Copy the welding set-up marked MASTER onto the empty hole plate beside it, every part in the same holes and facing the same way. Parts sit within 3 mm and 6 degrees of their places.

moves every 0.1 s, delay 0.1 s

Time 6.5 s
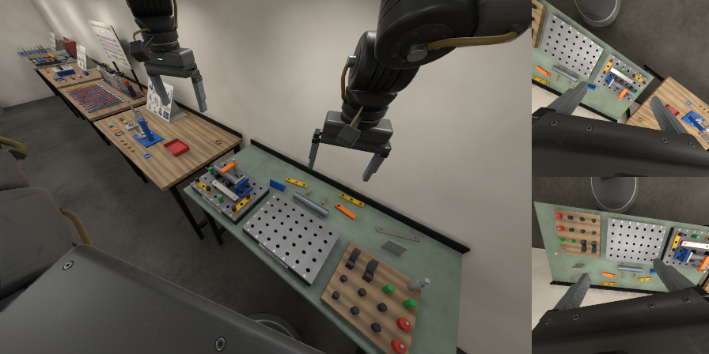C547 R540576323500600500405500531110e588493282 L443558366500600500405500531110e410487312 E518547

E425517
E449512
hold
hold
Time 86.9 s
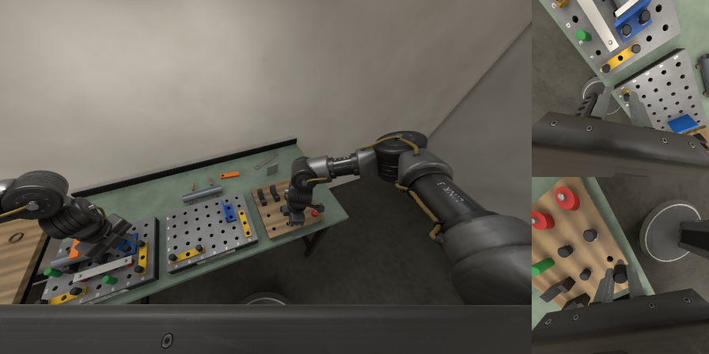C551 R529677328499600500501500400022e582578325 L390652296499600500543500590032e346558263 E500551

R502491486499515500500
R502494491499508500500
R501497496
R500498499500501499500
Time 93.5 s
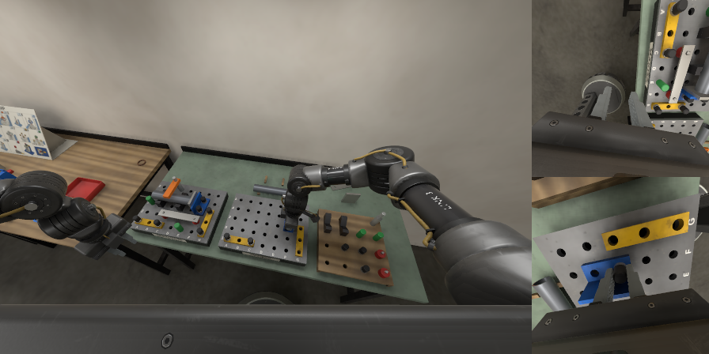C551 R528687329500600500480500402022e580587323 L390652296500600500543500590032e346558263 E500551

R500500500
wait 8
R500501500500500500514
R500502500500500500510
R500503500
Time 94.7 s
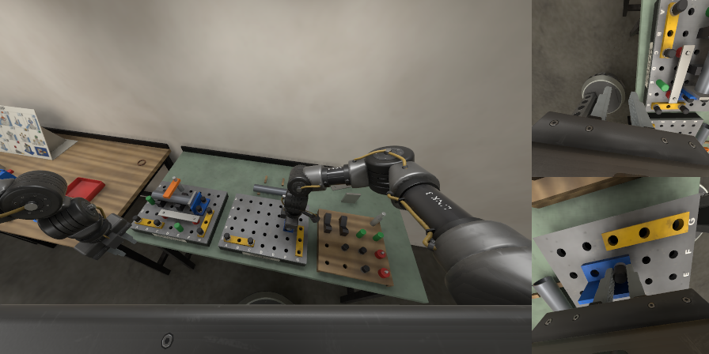C551 R528687329500600500480500402022e580587322 L390652296500600500543500590032e346558263 E500551

hold
hold
hold
R500496499
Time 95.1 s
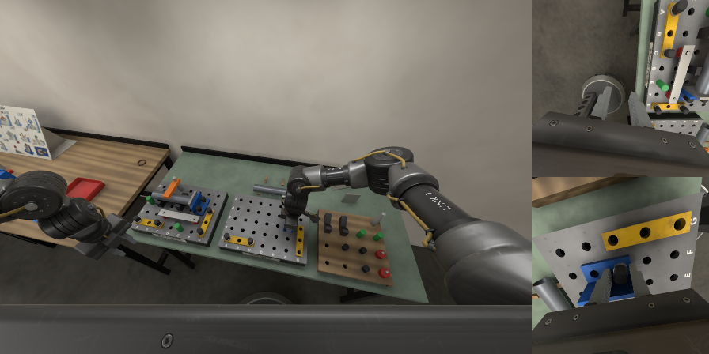C551 R528688329500600500480500402032e580588322 L390652296500600500543500590032e346558263 E500551

R500489499
R500478500
R500466501
R505463498500500500512
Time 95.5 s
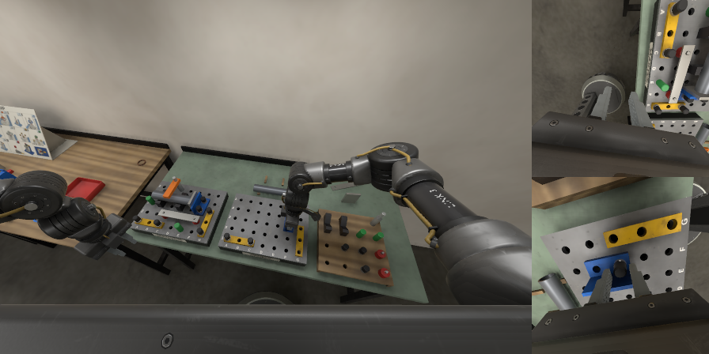C551 R528681329500600500480500402032e581585323 L390652296500600500543500590032e346558263 E500551

R514470495
R529481490
R545493484499500500500e543491491
R556501480e552495484
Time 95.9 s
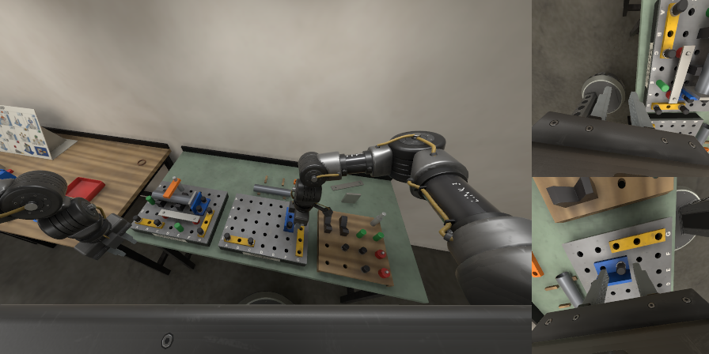C551 R537670326500600500480500402044e590577324 L390652296500600500543500590032e346558263 E500551

R560506477e557499477
R560508476e558502471
R561508477e557499467
R555508479
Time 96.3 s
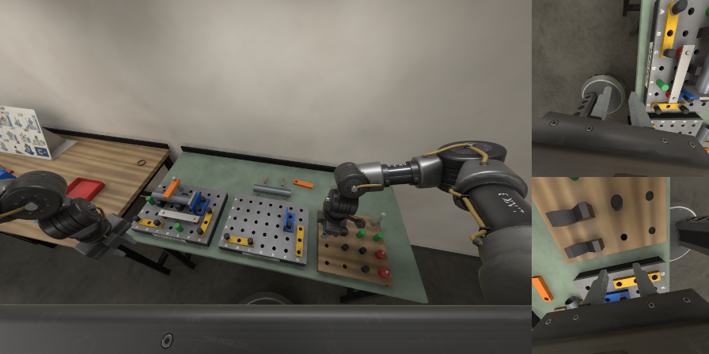C551 R562673316500600500480500402044e613576314 L390652296500600500543500590032e345558263 E500551

R547510482
R539514485
R530519489
R519521493
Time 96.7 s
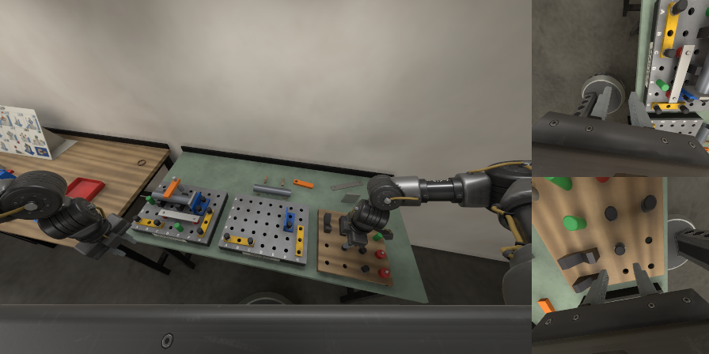C551 R581678309500600500480500402044e631576300 L390652296500600500543500590032e345558263 E500551

R509519497
R502513500
R500506500
R500501500
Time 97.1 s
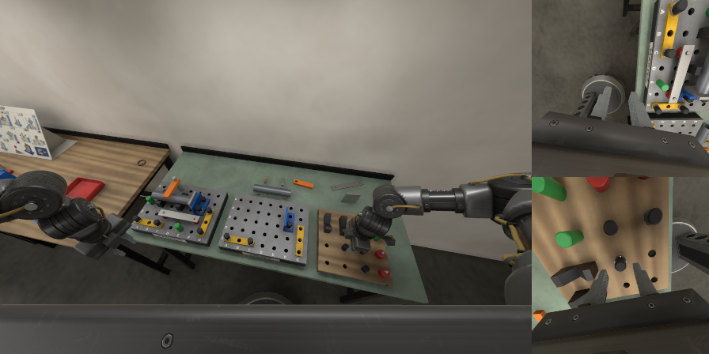C551 R585685308500600500480500402044e634580295 L390652296500600500543500590032e346558263 E500551

hold
hold
hold
hold
R500505500
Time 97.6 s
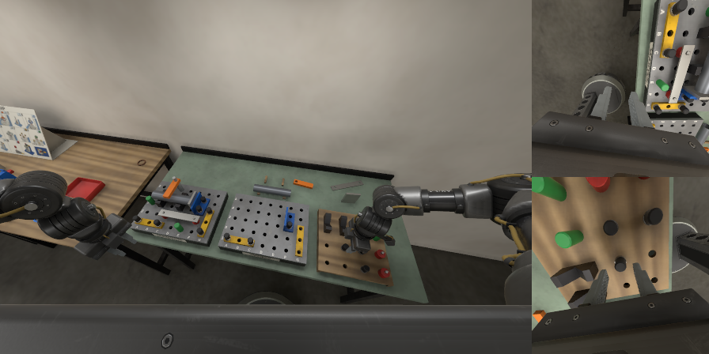C551 R585685308500600500480500402044e634581295 L390652296500600500543500590032e346558263 E500551

R500510500
R500516500
R499519500
R499517499
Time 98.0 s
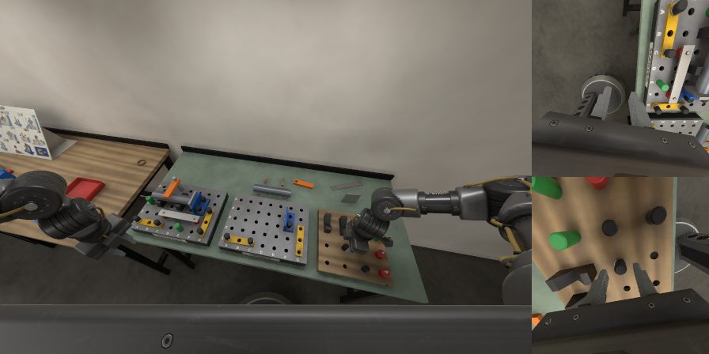C551 R585689308500600500480500402044e634583295 L390652296500600500543500590032e346558263 E500551

R500512500
hold
hold
hold
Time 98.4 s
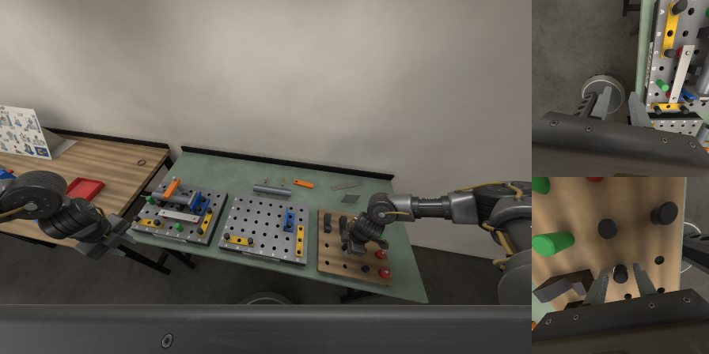C551 R585694307500600500480500402044e632587295 L390652296500600500543500590032e346558263 E500551

R500500500500500500465
hold
hold
hold
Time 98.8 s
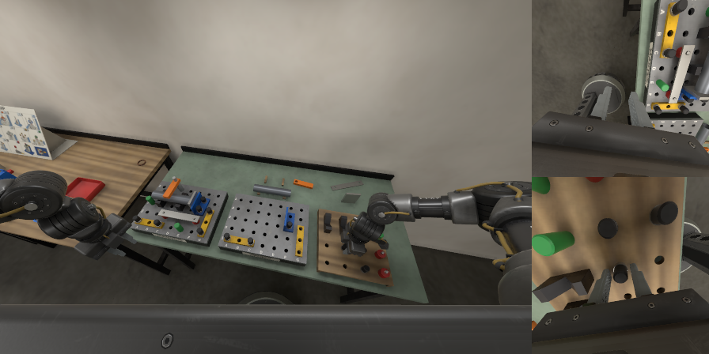C551 R585694308500600500480500402027e632587295 L390652296500600500543500590032e346558263 E500551

hold
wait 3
R500492499e501492503
R500482500
R498471501
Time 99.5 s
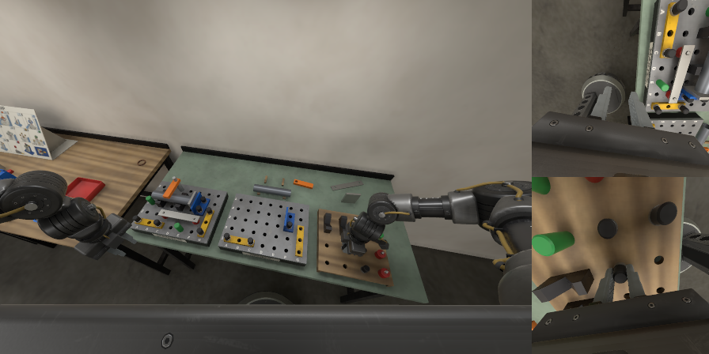C551 R585693307500600500480500402022e632586295 L390652296500600500543500590032e346558263 E500551

R495464502
R483466510
R470472519
R457480528
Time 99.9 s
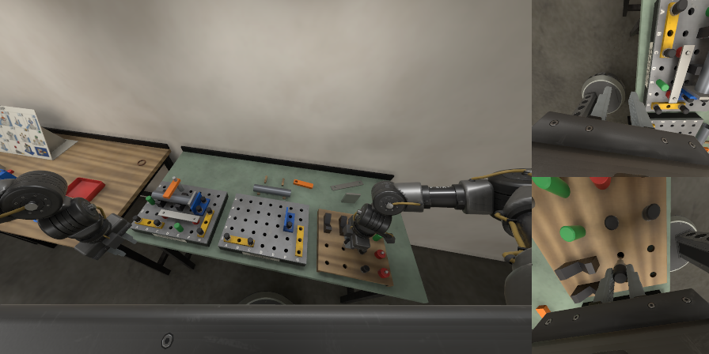C551 R581680309500600500480500402022e633578298 L390652296500600500543500590032e345558263 E500551

R448486533e452494540
R444490534
R445490534
R446490533
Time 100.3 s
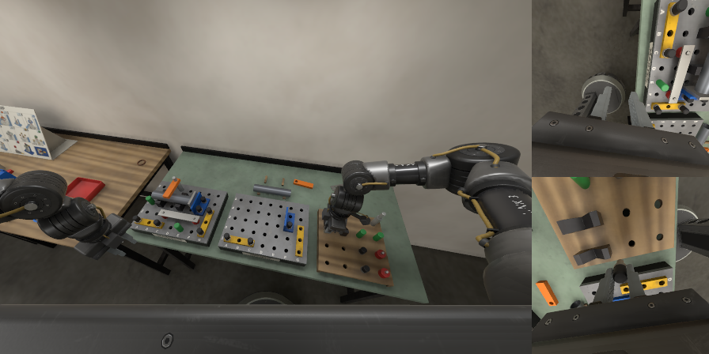C551 R561673322500600499480499402022e614575313 L390652296500600500543500590032e346558262 E500551

R450491530501500500500
R457495526
R466501521
R473508517e471504506
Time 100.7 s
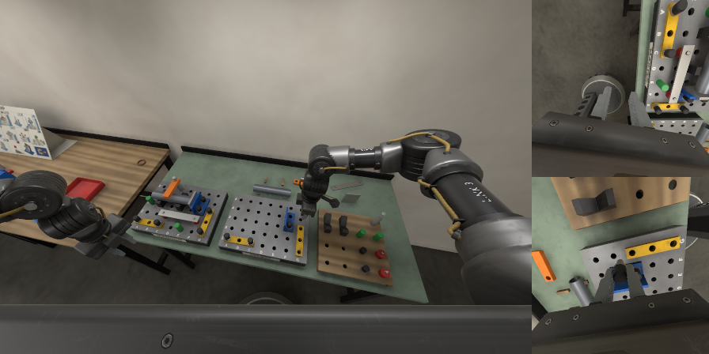C551 R540670335500600500480500402022e593575323 L390652296500600500543500590032e346558263 E500551

R481514512e476508503
R490516506e486509500
R497514502e493508499
R500508500
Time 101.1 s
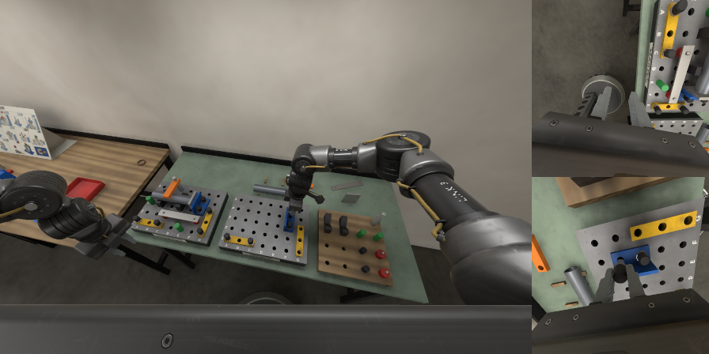C551 R531675341500600500480500402022e582578325 L390652296500600500543500590032e346558262 E500551

R501503499
hold
hold
hold
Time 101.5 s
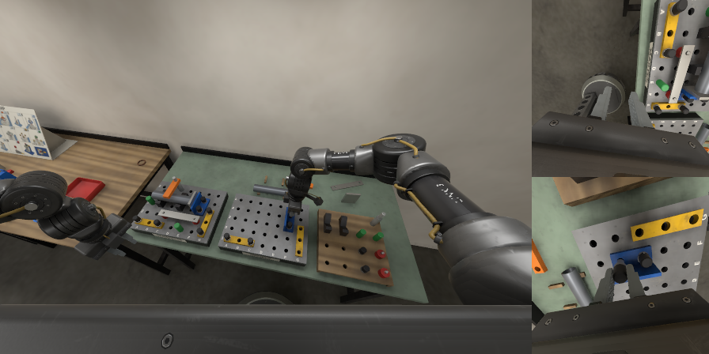C551 R531678341500600500480500402022e582580325 L390652296500600500543500590032e346558263 E500551

R500500500
R498502500
R497504500
R498505500
R500505500
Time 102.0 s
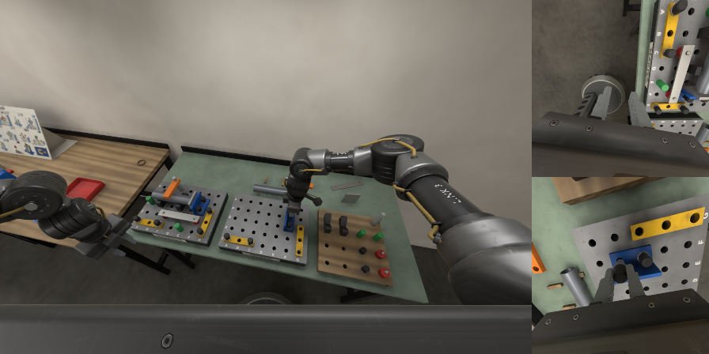C551 R530679341500600500480500402022e581580325 L390652296500600500543500590032e346558263 E500551

R500505500
R500504500
R500504500
R500505500
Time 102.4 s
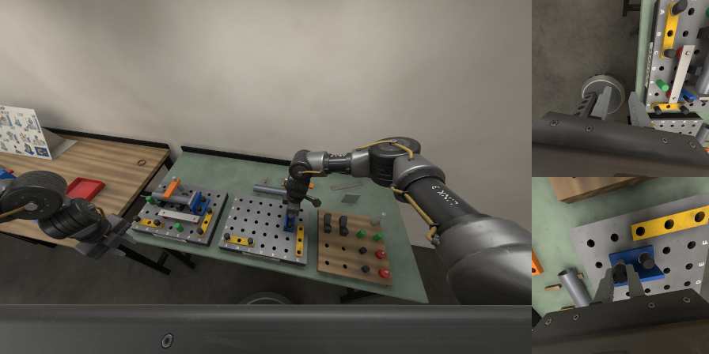C551 R530681341500600500480500402022e580582324 L390652296500600500543500590032e346558263 E500551

R500505500
R500505500
R500505500
R500505500
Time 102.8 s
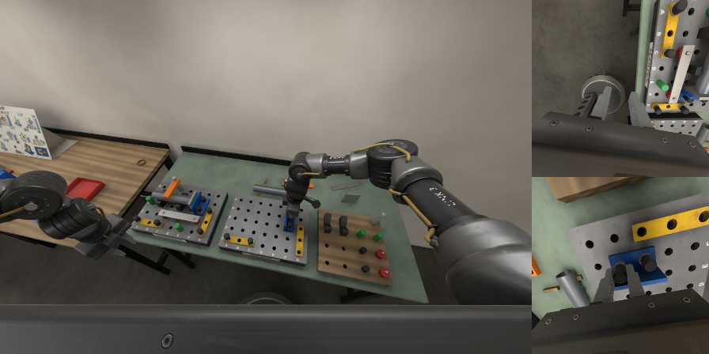C551 R530684341500600500480500402022e580583324 L390652296500600500543500590032e346558263 E500551

R500504500
R500504499
R500505499
R500505500
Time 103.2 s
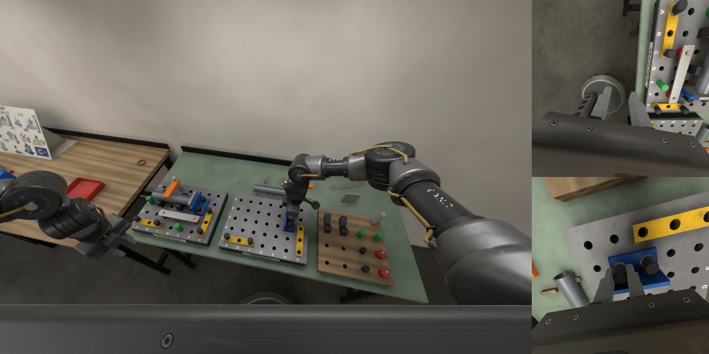C551 R530686341500600500480500402022e579585323 L390652296500600500543500590032e346558263 E500551

R500505500
R500504500
hold
hold
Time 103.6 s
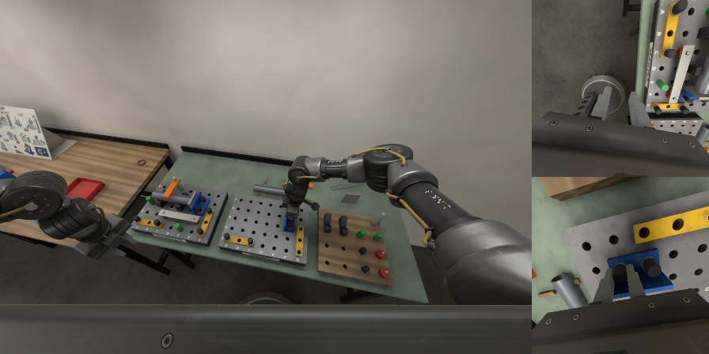C551 R530688341500600500480500402022e579586323 L390652296500600500543500590032e346558263 E500551

hold
R500500500
hold
hold
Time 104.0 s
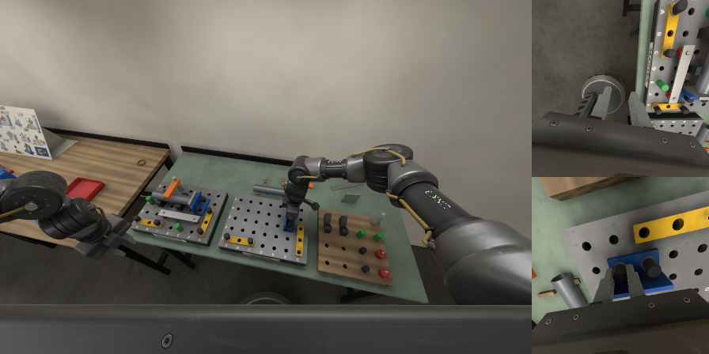C551 R530687341500600500480500402022e579586323 L390652296500600500543500590032e346558263 E500551

hold
R500499500
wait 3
R500500500500500500515
R500501500500500500510
R500502499
hold
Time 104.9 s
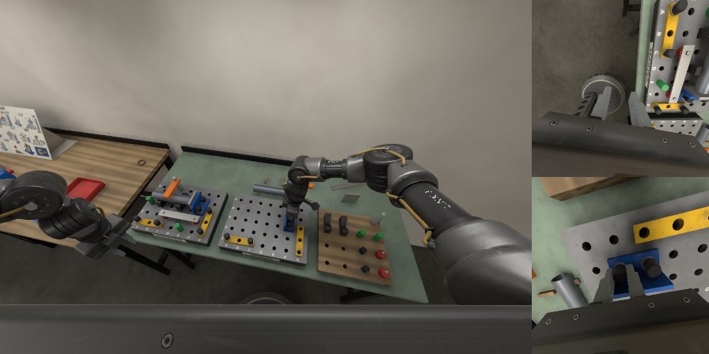C551 R530688341500600500480500402025e579586323 L390652296500600500543500590032e346558263 E500551

hold
hold
hold
R500493500
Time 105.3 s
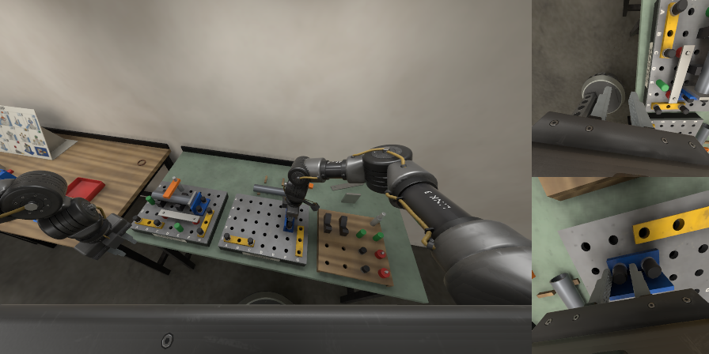C551 R530688341500600500480500402032e579587323 L390652296500600500543500590032e346558263 E500551

R500485500
R501472500
R502462499
R508461494
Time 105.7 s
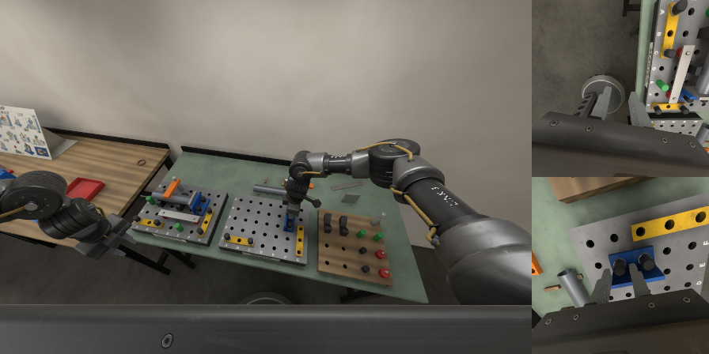C551 R530679341500600500480500402032e581583324 L390652296500600500543500590032e346558263 E500551

R517470486499500500512
R532481475
R544492466e548492488
R550500461
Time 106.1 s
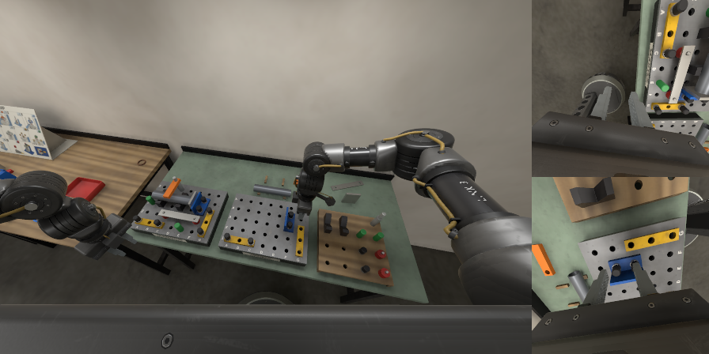C551 R540668333500600500480500402044e592575324 L390652296500600500543500590032e346558263 E500551

R552504459
R552506459
R551506458
R550506459
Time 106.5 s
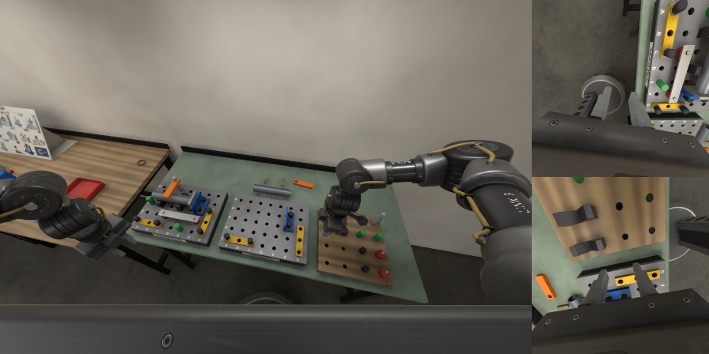C551 R562670316500600500480500402044e614575314 L390652296500600500543500590032e345558263 E500551

R551506459e550499459
R550506460e548497455
R547507462e544497452
R540510467
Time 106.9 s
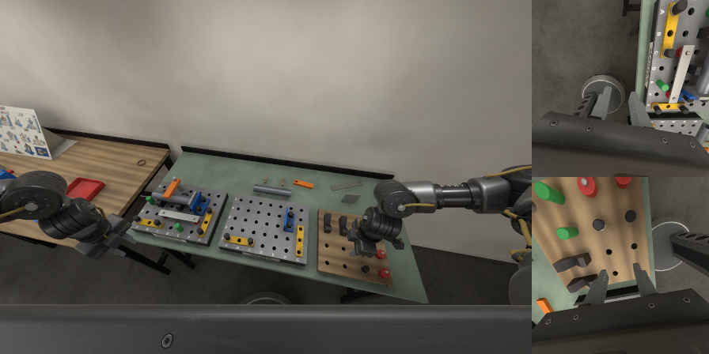C551 R583672299500600500480500402044e635575296 L390652296500600500543500590032e346558263 E500551

R532512474
R525518481
R518523487
R511522492
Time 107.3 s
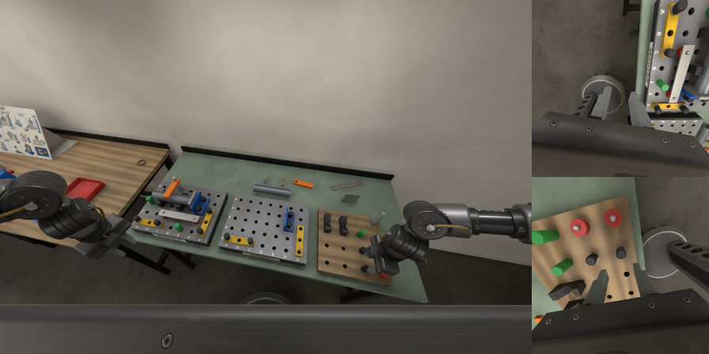C551 R596679288500600499480499402044e648576279 L390652296500600500543500590032e346558263 E500551

R504518497
R501510499
hold
R500500500
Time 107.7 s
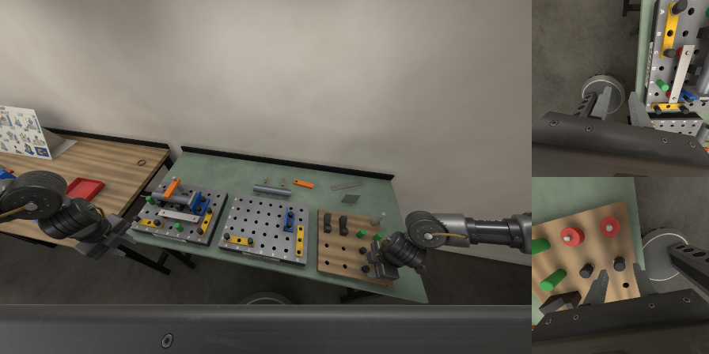C551 R598685286500600499480499402044e648579275 L390652296500600500543500590032e345558263 E500551

hold
hold
R500505501
R500511501
R500517500501501500500
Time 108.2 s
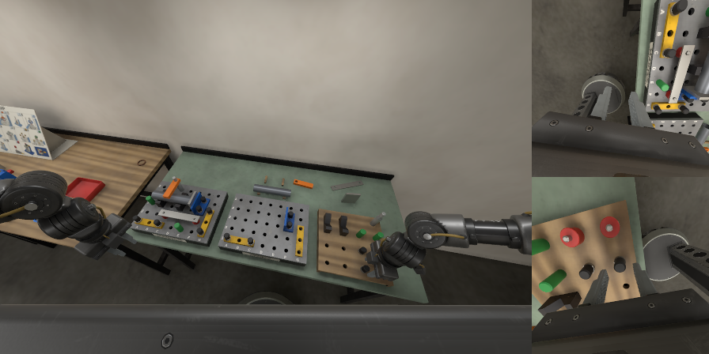C551 R598687287500600500480500402044e648580276 L390652296500600500543500590032e346558263 E500551

R500519500
R500516500
R501511501
R500505500
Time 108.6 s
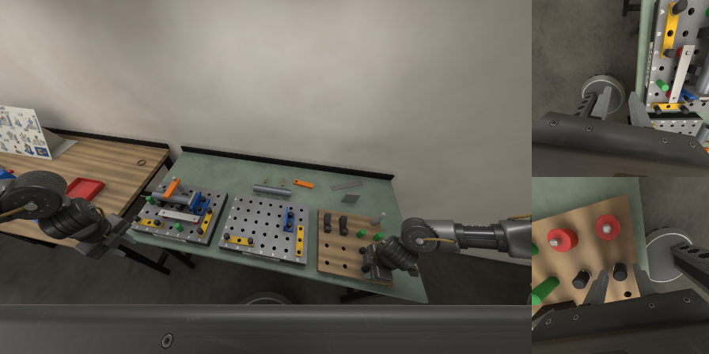C551 R598694287500600500480500402044e647584276 L390652296500600500543500590032e346558263 E500551

hold
R500500500
R500500500500500500465
hold
R500500500
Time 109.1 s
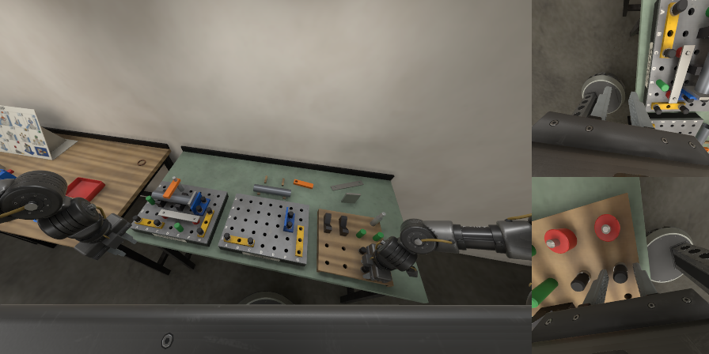C551 R598695287500600500480500402044e646585276 L390652296500600500543500590032e346558263 E500551

hold
hold
hold
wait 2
R500493500
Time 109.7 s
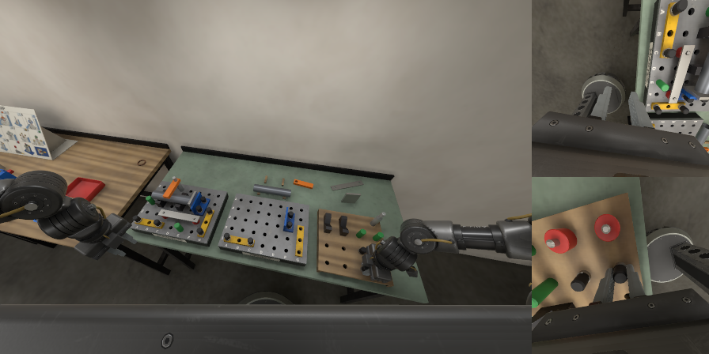C551 R598695287500600500480500402022e646585276 L390652296500600500543500590032e346558263 E500551

R500484500e504489501
R499472501e506482501
R498464502e506480501
R491465510e501483510
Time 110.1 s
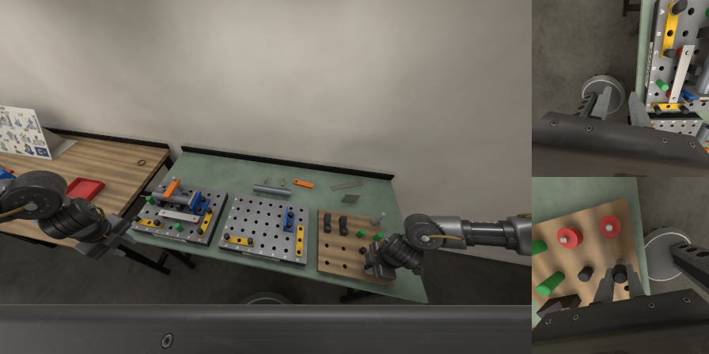C551 R598686287500600500480500402022e648581276 L390652296500600500543500590032e345558263 E500551

R482472519e490490524
R470481529e478497539
R460488532e467503547
R450491527e458505552
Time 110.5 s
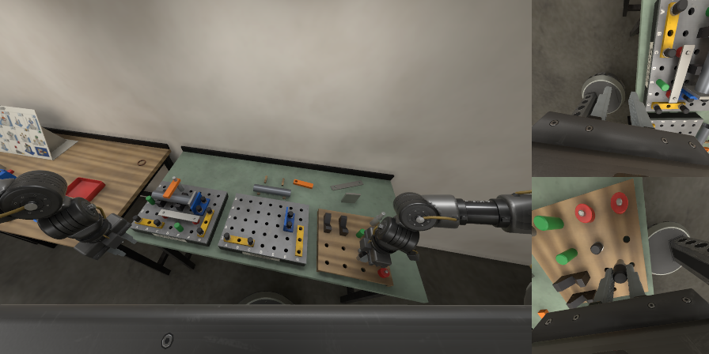C551 R589675296500600500480500402022e644576285 L390651296500600501543500590032e345558263 E500551

R443491518e451507551
R440491509e445507548
R440491502e441504544
R441492499500499501500e435495541
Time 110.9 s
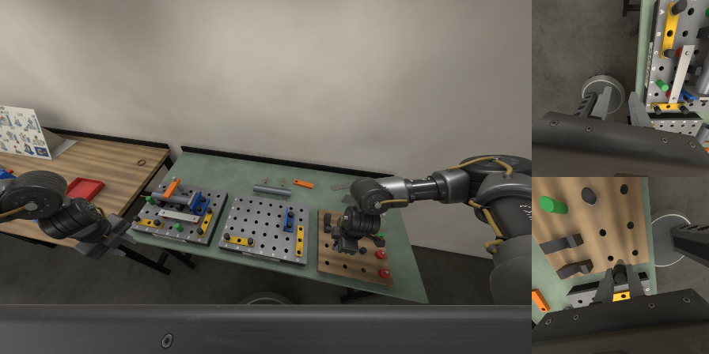C551 R565672303500600500480500402022e624579306 L390652296500600500543500590032e346558263 E500551

R444494498e435492535
R452497498500500500500e443497525
R461502498e451496518
R472510498e464501510
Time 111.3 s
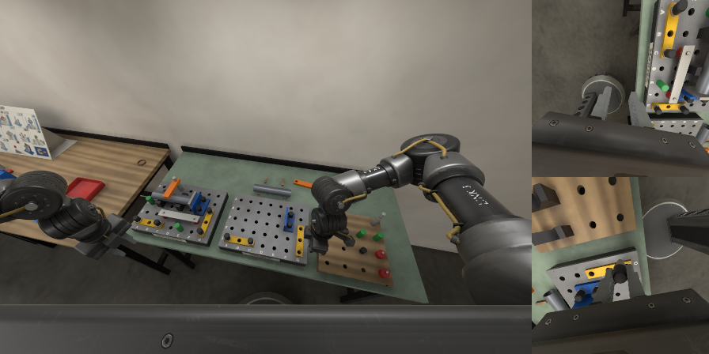C551 R542670302500600500480500402022e597577321 L390652296500600500543500590032e346558262 E500551

R481516499e478510503
R490516499
R497513500
R501507500
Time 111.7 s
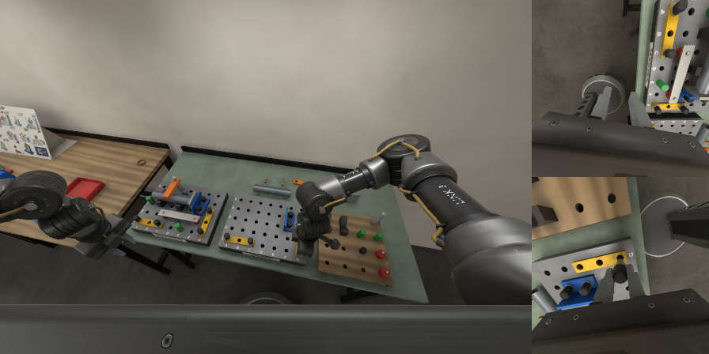C551 R535676302500600500480500402022e586580324 L390652296500600500543500590032e346558263 E500551

hold
hold
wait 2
R500501500
R501503500
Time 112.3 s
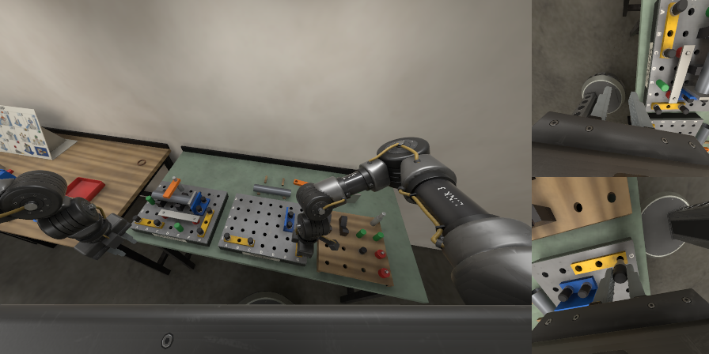C551 R535677302500600500480500402022e586582323 L390652296500600500543500590032e346558263 E500551

R501505500500499500500
R501505500
R500505500
R500505500
